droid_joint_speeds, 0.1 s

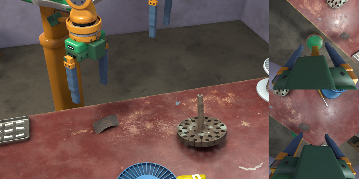R joints -19 108 16 110 104 -80 31, 309 -331 189, 0 0 -100, -13 -99 0, 80. L joints 97 6 -84 90 -83 97 -95, 329 -17 214, 0 0 -100, 0 -100 0, 80. Torso joints 788. Camera 681 -776 641, -39 68 -62, 86 50 1

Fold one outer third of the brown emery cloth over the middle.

[-0.32, 0.20, -0.01, 0.74, -0.23, 0.54, 1.46, 0.00, 0.00, -0.01, 0.00, -0.02, 0.00, 0.00, -0.01, 0.00, 0.000]
